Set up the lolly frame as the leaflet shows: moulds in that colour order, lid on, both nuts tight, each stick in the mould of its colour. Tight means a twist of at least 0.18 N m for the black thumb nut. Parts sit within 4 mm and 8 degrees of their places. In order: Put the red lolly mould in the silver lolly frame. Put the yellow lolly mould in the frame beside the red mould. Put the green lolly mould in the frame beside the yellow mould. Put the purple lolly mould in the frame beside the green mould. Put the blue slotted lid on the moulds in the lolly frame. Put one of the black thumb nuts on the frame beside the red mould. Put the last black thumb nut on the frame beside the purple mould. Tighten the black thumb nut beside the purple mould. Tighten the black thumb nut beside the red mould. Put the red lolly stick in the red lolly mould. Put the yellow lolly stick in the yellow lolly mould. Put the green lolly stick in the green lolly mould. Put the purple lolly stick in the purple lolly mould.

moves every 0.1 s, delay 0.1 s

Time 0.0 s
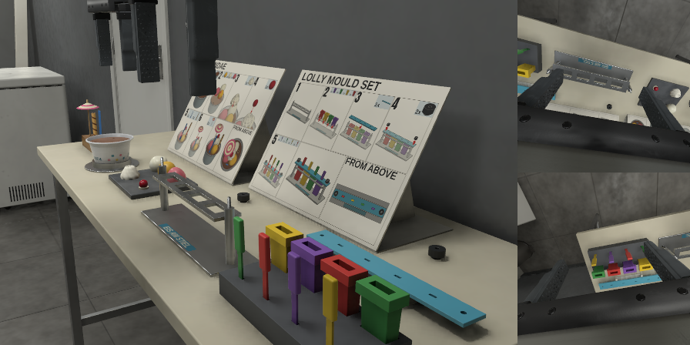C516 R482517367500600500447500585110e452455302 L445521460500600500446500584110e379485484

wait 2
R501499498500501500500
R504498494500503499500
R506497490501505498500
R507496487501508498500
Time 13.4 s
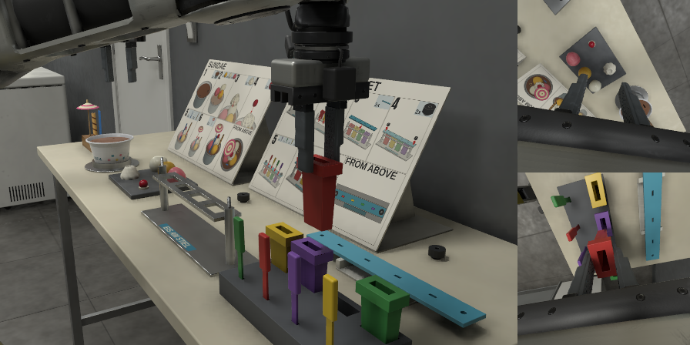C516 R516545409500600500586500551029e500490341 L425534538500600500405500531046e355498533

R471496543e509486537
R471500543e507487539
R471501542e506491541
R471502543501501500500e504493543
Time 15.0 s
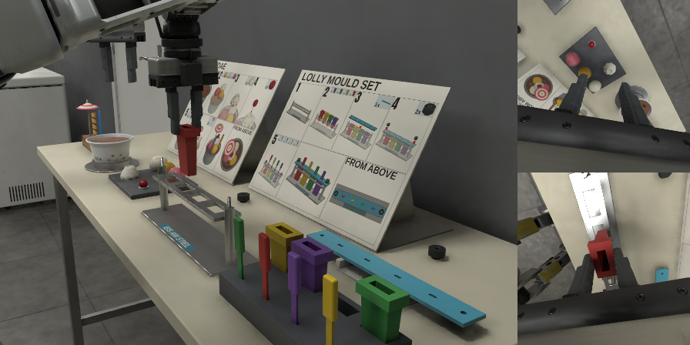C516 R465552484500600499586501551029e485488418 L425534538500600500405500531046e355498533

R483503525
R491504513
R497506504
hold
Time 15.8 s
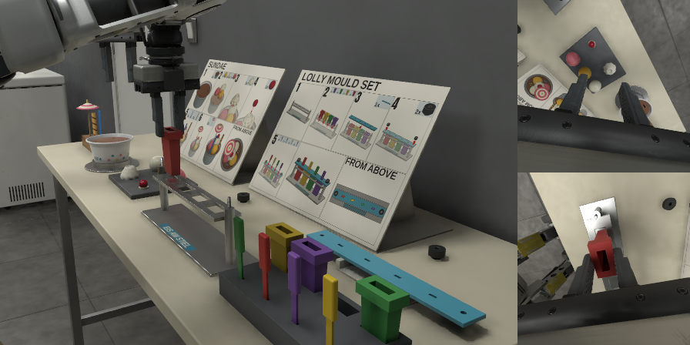C516 R458555493500600500586500551029e480490424 L425534538501600500405501531046e355498533

R498514497500499500500
R499522497
R500527499
R500531500
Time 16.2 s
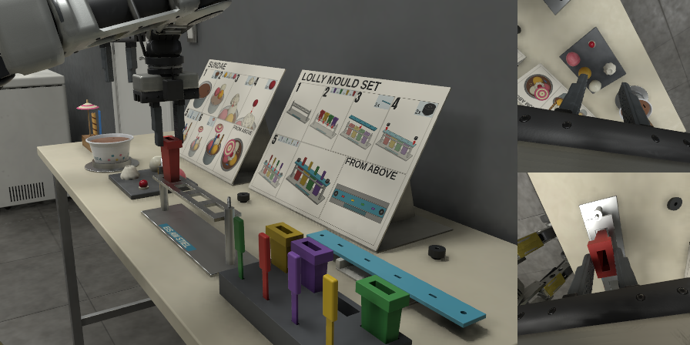C516 R458560492500600500586500551029e480493424 L425534538501600500405501531046e355498533

R499532501
R499525500
R500515499
R500506499
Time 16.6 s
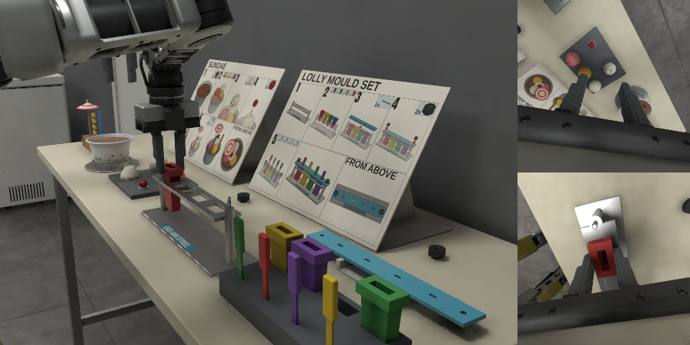C516 R458573492500600500586500551029e480500426 L425535539501600500405501531046e355498533

hold
R500500500
hold
R500500500500500500515
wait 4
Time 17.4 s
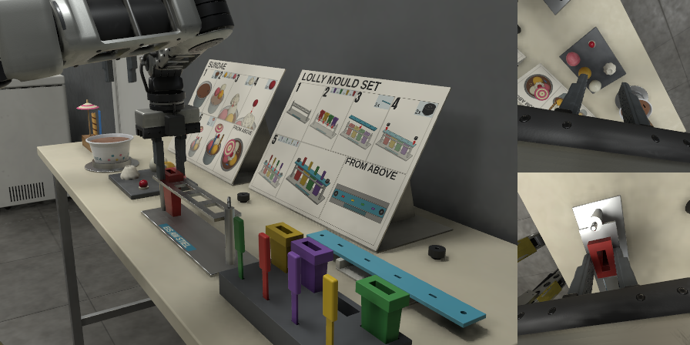C516 R458575492500600500586500551029e480501426 L425534538501600500405501531046e355498533

hold
R500498500
R501489500
R503480497
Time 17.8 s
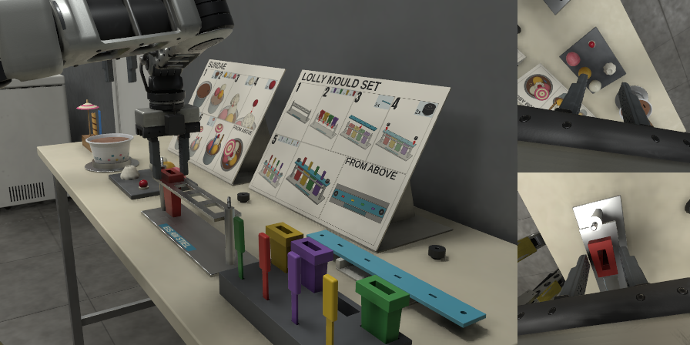C516 R458573492500600500586500551044e480500425 L425535539501600500405501531046e355498533

R511480486
R519484473499500500505
R527486463e527482466
R532487458e529482458
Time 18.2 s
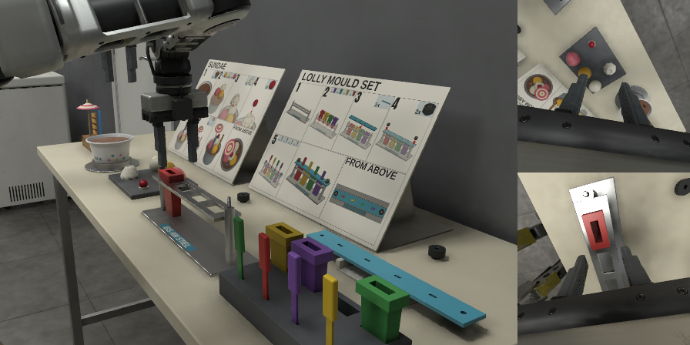C516 R466565481500600500586500551049e489493415 L425534538501600500405501531046e355498533

R533490455
R531493454
R531494455
R533495456
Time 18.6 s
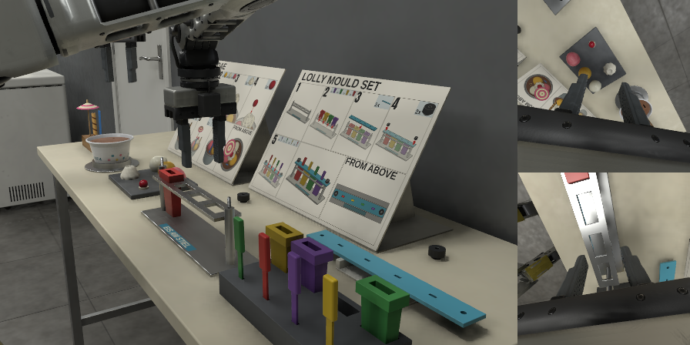C516 R478562464500600500586500551049e498489400 L425535538501600500405501531046e355498533

R533498456
R531502455
R531505455e506501452
R532509456e503503454
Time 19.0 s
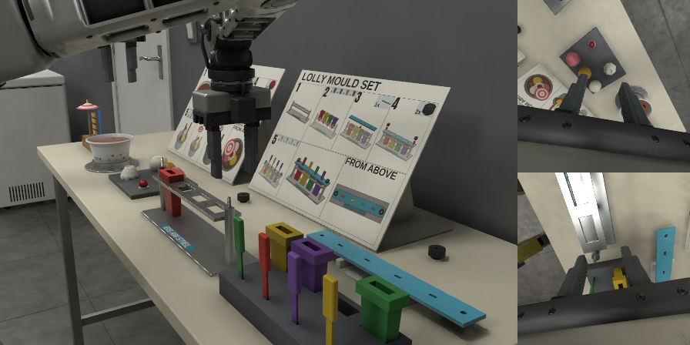C516 R494562442500600500586500551049e505488373 L425535538501600500405501531046e355498533

R531512458
R529514461
R523515469
R517514479
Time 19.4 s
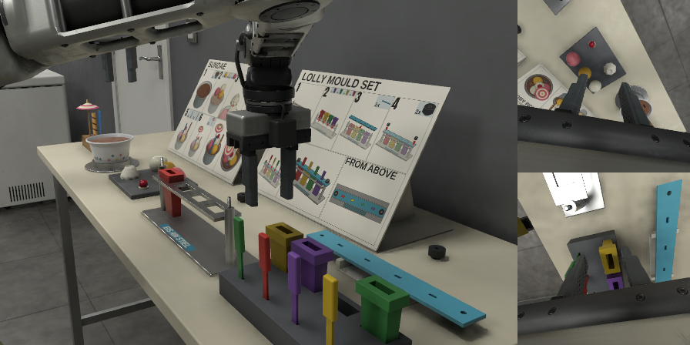C516 R505567427500600500586500551049e505492359 L425534538501600500405501531046e355498533

R509509489
hold
R500500500
hold
R500501500
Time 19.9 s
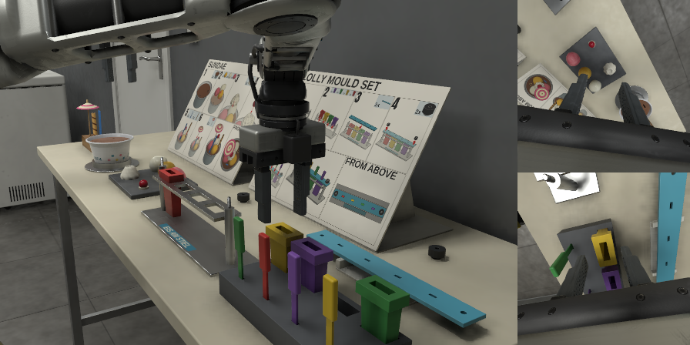C516 R509570423500600500586500551049e505494354 L425534538501600500405501531046e355498533

R501508500
R501515500
R501516500
R500514500
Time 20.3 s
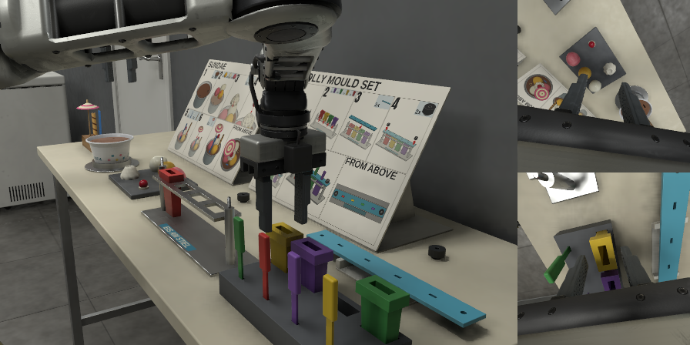C516 R509575423500600499586500551049e505496355 L425534538501600500405500531046e355498533

R500508500
hold
R500500500
R500500500500501500460
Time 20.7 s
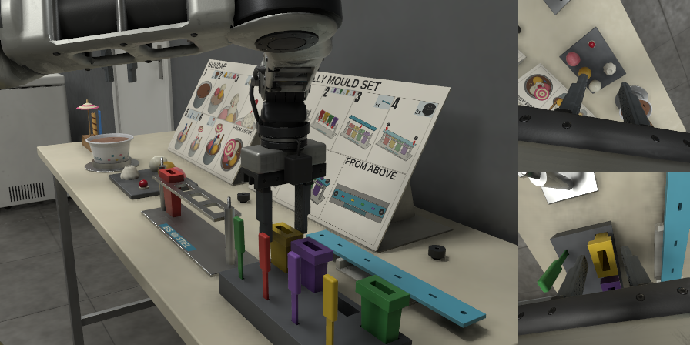C516 R509577423500600499586500551049e506497355 L425534538501600500405501531046e355498533

R500500500500501500460
R500500500500500500471
hold
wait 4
R499487500e498490497
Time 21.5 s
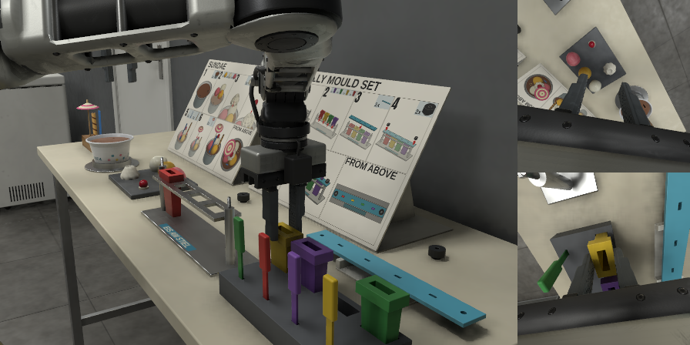C516 R509577423500600499586500551029e506497355 L425534538501600500405501531046e355498533

R499473500
R499464502
R497461505
R491459512
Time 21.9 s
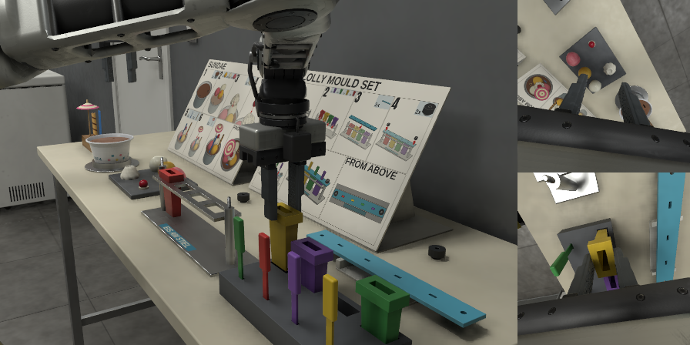C516 R509567423500600500586500551029e505493354 L425534538501600500405501531046e355498533

R484460521
R478466530
R473474535e498481534
R470483538e497484539
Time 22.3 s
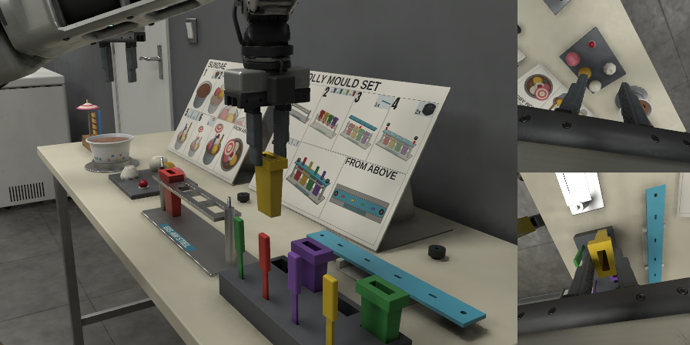C516 R502550432500600499586500551029e504485360 L425534538501600500405500531046e355498533

R469489540e495488542
R469495541e493492544
R468499542
R467504542
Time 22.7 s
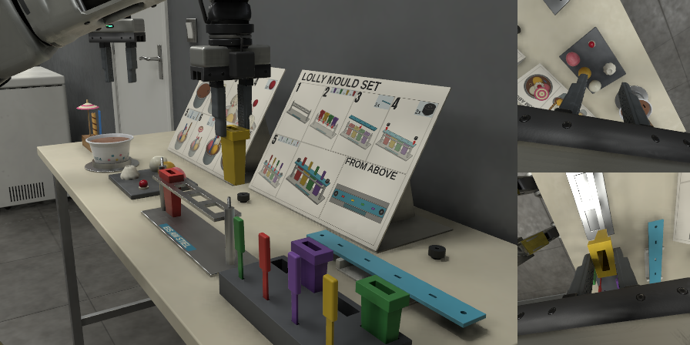C516 R489545449500600499586500551029e501479379 L425535538500600500405500531046e355498533

R467508542
R468512541
R469514539
R474514532
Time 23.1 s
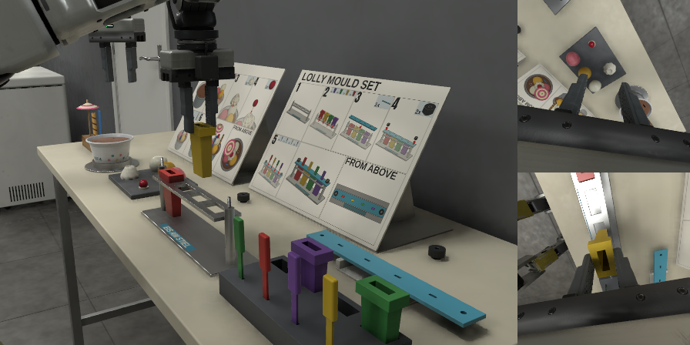C516 R474548467500600499586501551029e495481400 L425534538500600500405500531046e355498533

R482512524
R492510513
R499508504
R501505500
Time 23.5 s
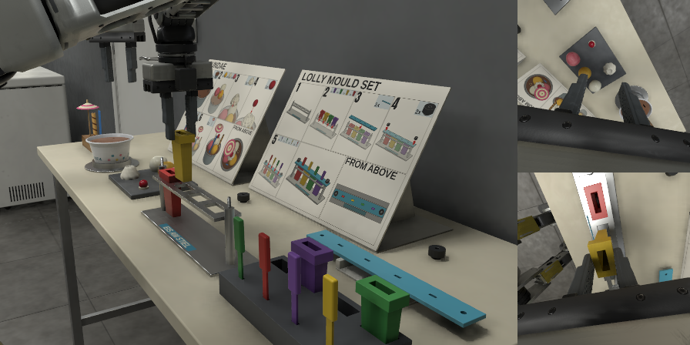C516 R466554478500600499586500551029e490485412 L425534539501600500405500531046e355498533

hold
hold
hold
R500507500
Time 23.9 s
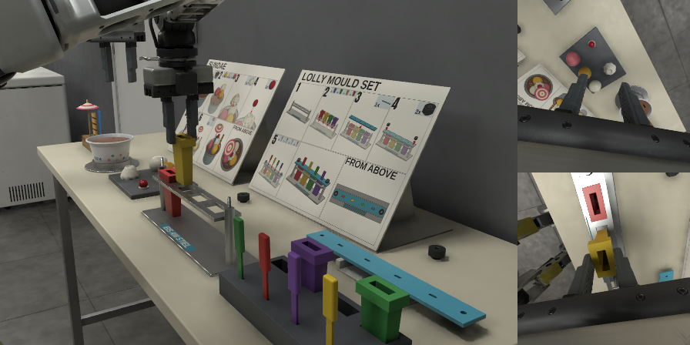C516 R466555478500600500586500551029e490485412 L425534538501600500405501531046e355498533

R500515500e499503503
R500522500e500508504
R500527501e501513504
R501533500
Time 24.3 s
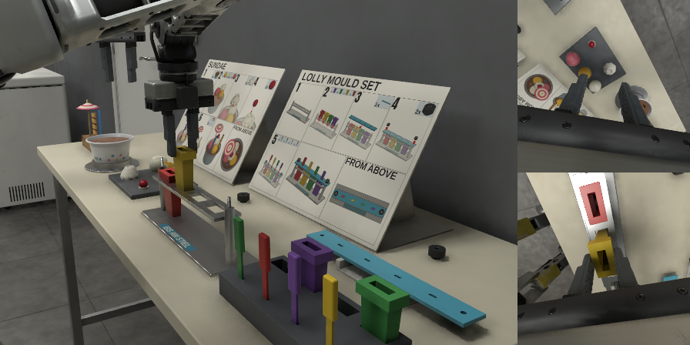C516 R466562478500600499586500551029e490487413 L425534538501600500405501531046e355498533

R501533500
R501524500
R500514500
R500506500
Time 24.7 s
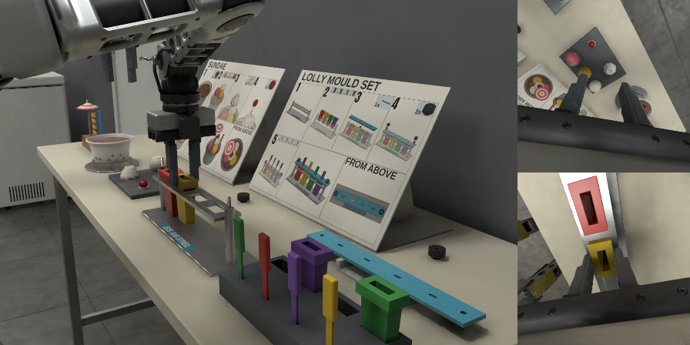C516 R466574478500600499586500551029e490494415 L425534538501600500405501531046e355498533

hold
hold
R500501500500499500515
hold
hold
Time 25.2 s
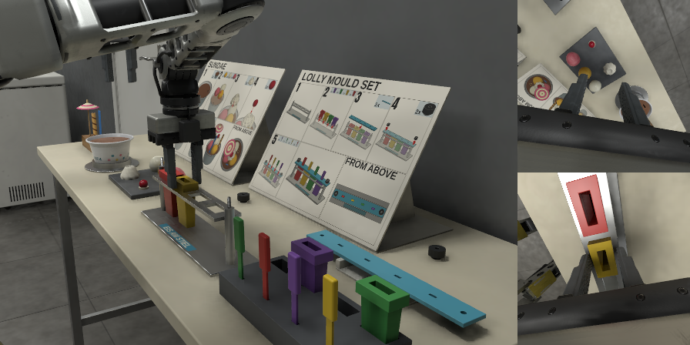C516 R466575478500600499586500552044e490495415 L425534538501600500405501531046e355498533

hold
R500494500
R500484499
R506480492
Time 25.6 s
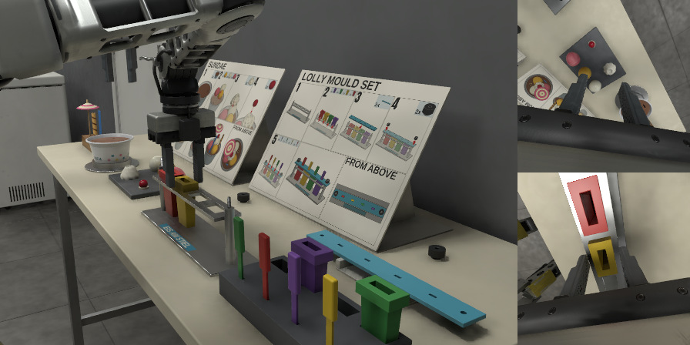C516 R466573478500600499586500552044e490495415 L425534538501600500405501531046e355498533

R515483480
R523488469500501500504
R528490461
R530491457500500500500
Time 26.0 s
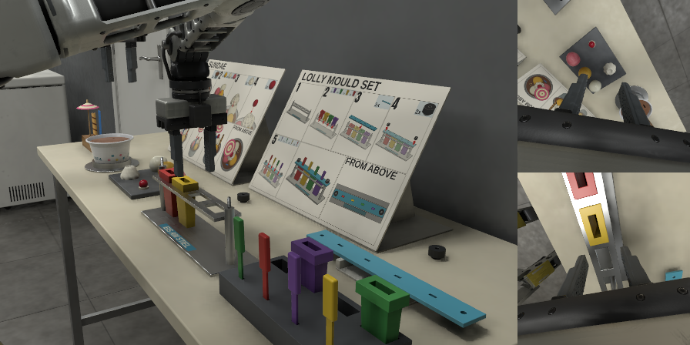C516 R474566468500600500586500551048e495489406 L425534538501600500405501531046e355498533

R531491456e516490452
R531493456e512492452
R530494456e509495452
R530495456499500500503
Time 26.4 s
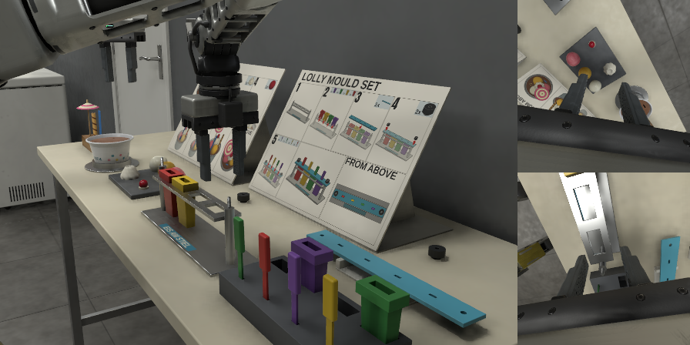C516 R487563449500600500586500551048e503486384 L425535538501600500405501531046e355498533

R530496455
R530497455499500500497
R530497455
R530499456
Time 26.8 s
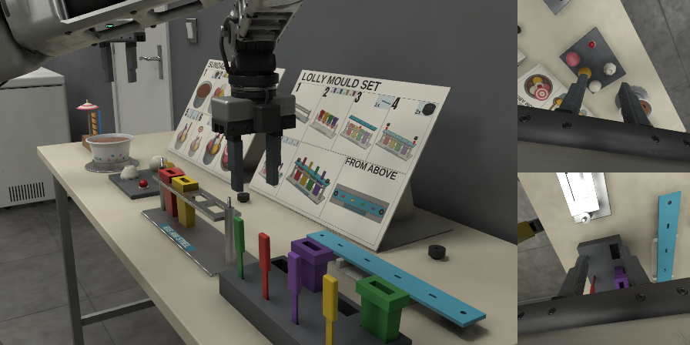C516 R502561427500600500586500551048e504487357 L425535538501600500405501531046e355498533

R530501457e491505457
R530503458
R530505457
R530508456500500500504
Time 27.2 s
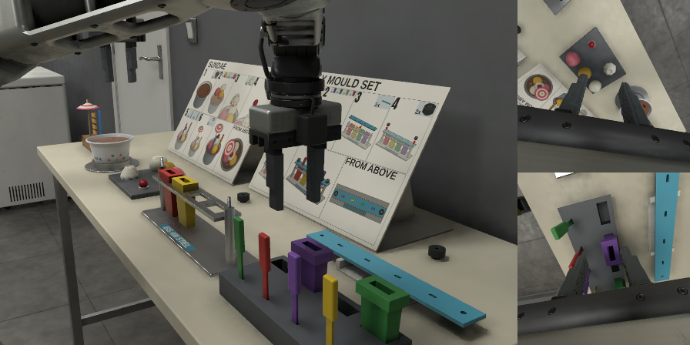C516 R516562408500600500586500551048e500491339 L425535539501600500405501531046e355498533

R530508456
R530510456
R529512458
R526513463
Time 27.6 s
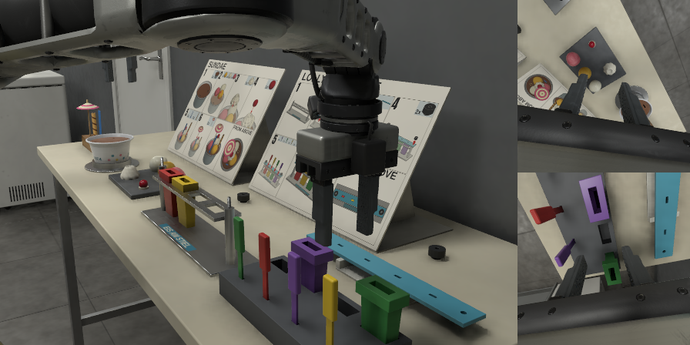C516 R527566391500600500586500551052e495496329 L425534538501600500405501531046e355498533

R520512471
R512508482499500500503
R505503493
R501501499500500500495
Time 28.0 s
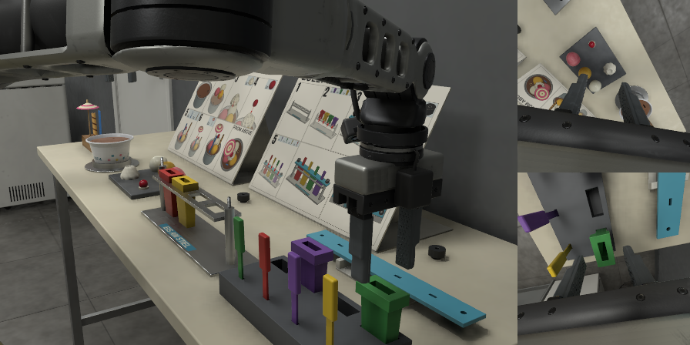C516 R535570380500600500586500552055e492500324 L425534538501600500405501531046e355498533

R500500500
hold
hold
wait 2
R499507501
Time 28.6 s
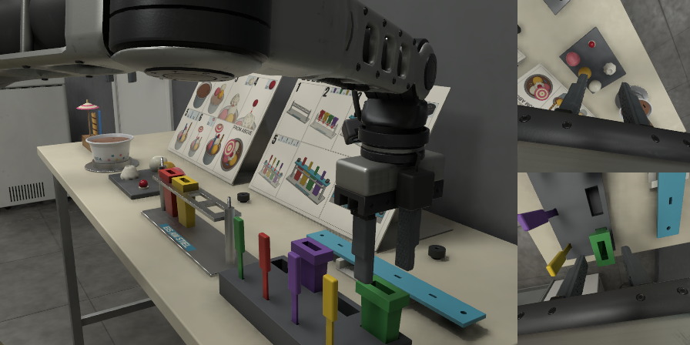C516 R535570380500600500586500552050e492500324 L425534538501600500405501531046e355498533

R499514500500501499500
R499517500
R500515501
R500509501
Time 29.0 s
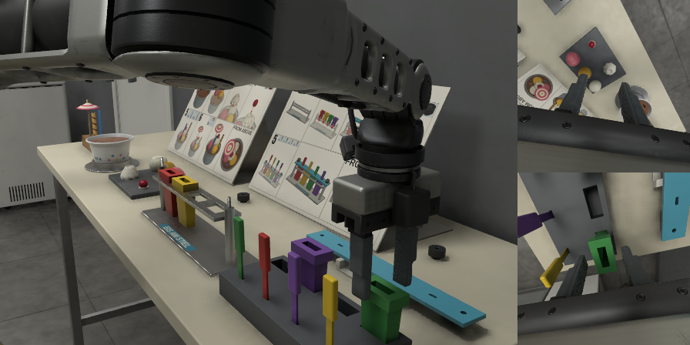C516 R534577380500600500586500551050e493501325 L425534538501600500405501531046e355498533

hold
hold
R500499500500500500460
R500499500500500500460
R500500500500500500460
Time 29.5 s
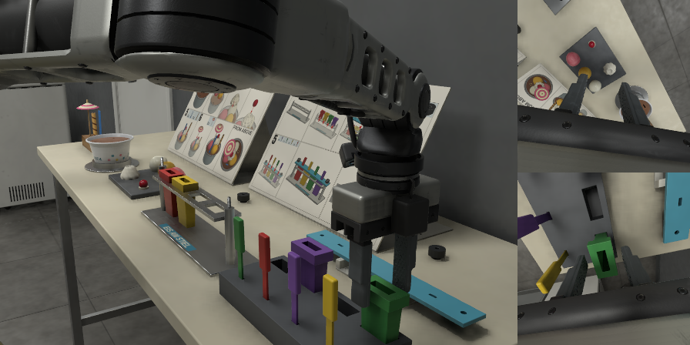C516 R534577380500600500586500551050e493502325 L425534538501600500405501531046e355498533

hold
hold
R500500500500500500460
hold
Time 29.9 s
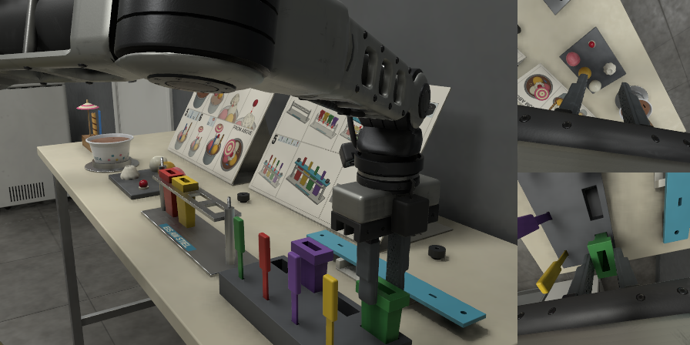C516 R534577380500600500586500551029e493502325 L425534538501600500405501531046e355498533

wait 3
R501487500
R500474500
R498467501
R495466505
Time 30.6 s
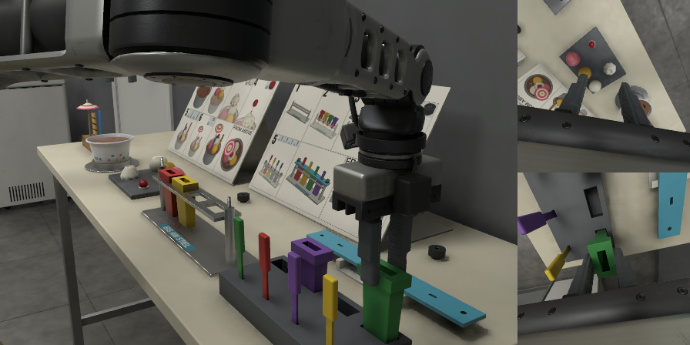C516 R534570380501600500586499551029e492501324 L425534538501600500405501531046e355498533

R489466515
R483467526
R478470534
R474474537e510482520
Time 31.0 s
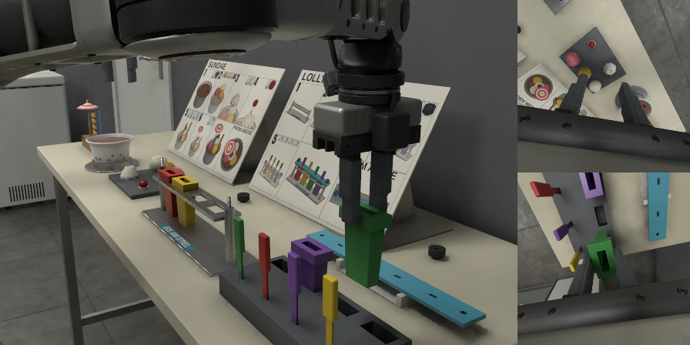C516 R529555388501600500586499551029e493497325 L425534538501600500405500531046e355498533

R472479539e510480523
R472483540
R471486542
R470490543
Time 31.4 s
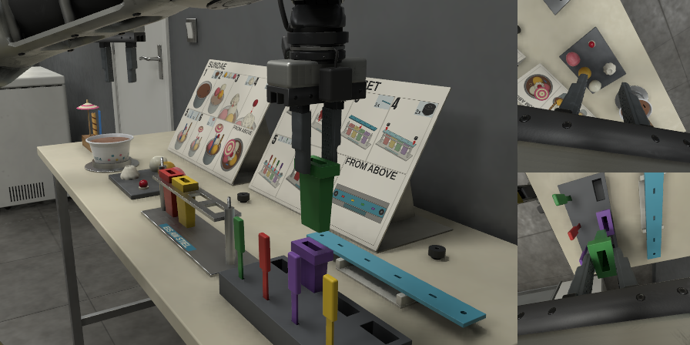C516 R515546408501600499586500551029e498488338 L425534538500600500405500531046e355498533

R469492543
R469494542e507484539
R469496542e505484541
R470498543e504488543
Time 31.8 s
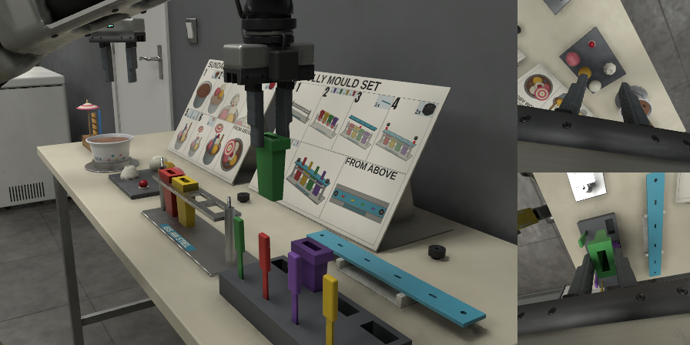C516 R503543424501600499586500551029e501483350 L425534538500600500405500531046e355498533

R471500543e502491545
R471503542e499493546
R471506542
R470509543
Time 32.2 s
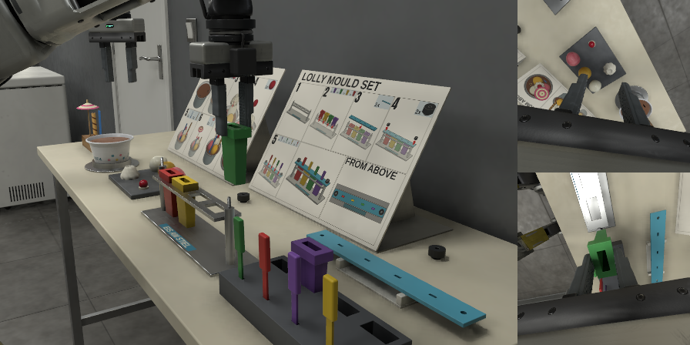C516 R488544445501600499586500551029e501478376 L425535538500600500405500531046e355498533

R471513542
R474517540500499500500
R479517532
R484515522
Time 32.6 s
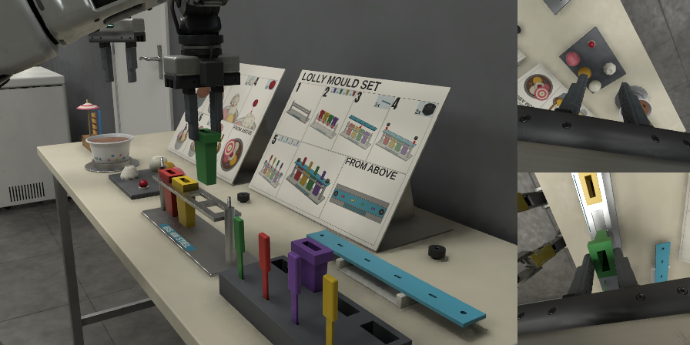C516 R477550461500600499586500551029e498480392 L425534539501600500405500531046e355498533

R492511511
R498508503
R500504500
hold
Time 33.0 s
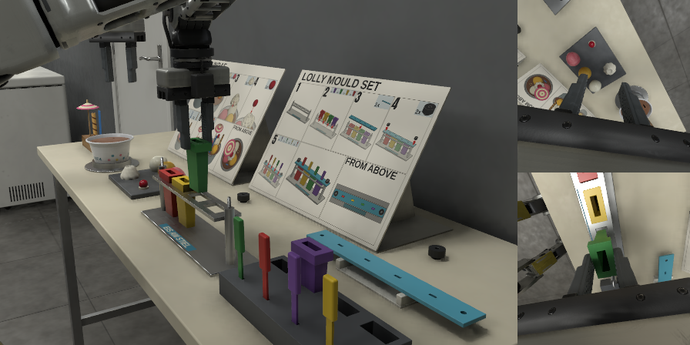C516 R474554465500600499586500551029e496483399 L425534538501600500405500531046e355498533

hold
R501507498e500500500
R501515498501501500500e502503499
R500521499e502508502
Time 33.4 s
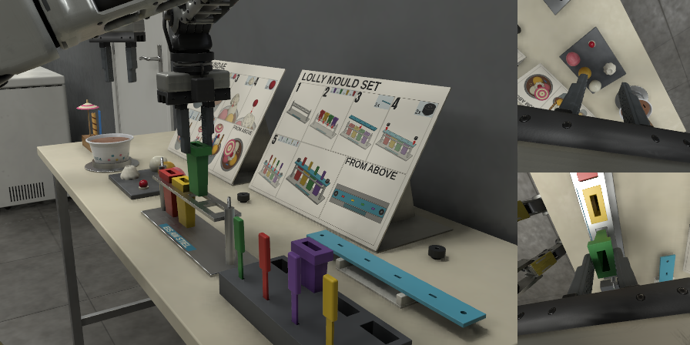C516 R474557465501600499586500551029e497483399 L425534538501600500405501531046e355498533

R500526500
R500531500
R500532500
R500525499
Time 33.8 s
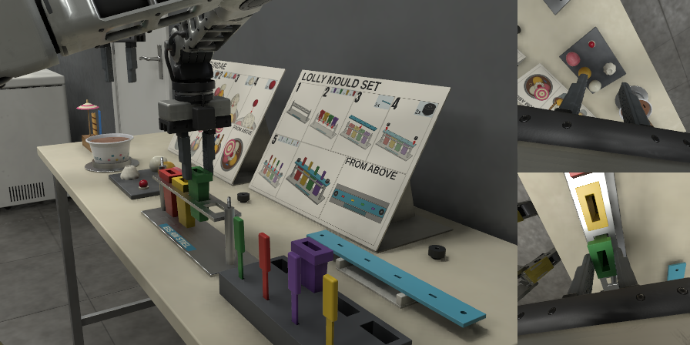C516 R474571464500600500586500551029e498490401 L425534538501600500405501531046e355498533

R500516500
R500508500
hold
hold
